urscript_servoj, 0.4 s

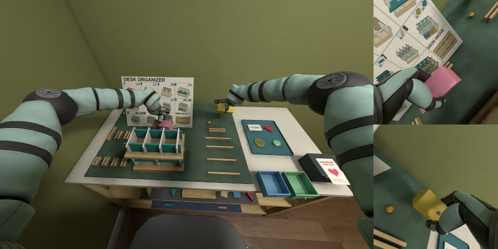R joints 102 38 -123 65 -111 42 -113, 672 -201 941, 0 0 -100, 97 -23 1, 11, tips 13 26 104, 17 52 105, 4 47 104. L joints 89 43 -98 73 -108 65 -152, 570 159 906, -39 3 -92, -92 8 39, 15, tips 13 -24 104, 18 -51 104, 3 -53 104. Torso joints 287. Base. Camera 121 3 1414, 68 3 -74, 4 -100 0
servoj([1.7722, 0.6551, -2.1532, 1.1329, -1.9301, 0.7401, -1.9700]) # right
rq_move(221) # right
set_thumb([0.013, 0.026, 0.104]) # right
set_index([0.017, 0.052, 0.105]) # right
set_middle([0.004, 0.047, 0.104]) # right
servoj([1.5533, 0.7572, -1.7167, 1.2752, -1.8838, 1.1264, -2.6477]) # left
rq_move(207) # left
set_thumb([0.013, -0.024, 0.104]) # left
set_index([0.018, -0.051, 0.104]) # left
set_middle([0.003, -0.053, 0.104]) # left
set_torso([0.287])
set_base([0.000, 0.000, 0.0000])

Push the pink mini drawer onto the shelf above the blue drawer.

servoj([1.7727, 0.6554, -2.1535, 1.1339, -1.9313, 0.7400, -1.9685]) # right
rq_move(255) # right
set_thumb([0.014, 0.036, 0.100]) # right
set_index([0.017, 0.049, 0.104]) # right
set_middle([0.004, 0.042, 0.102]) # right
servoj([1.5852, 0.7907, -1.7171, 1.3319, -1.8843, 1.1510, -2.6331]) # left
rq_move(255) # left
set_thumb([0.014, -0.035, 0.101]) # left
set_index([0.017, -0.044, 0.103]) # left
set_middle([0.003, -0.050, 0.104]) # left
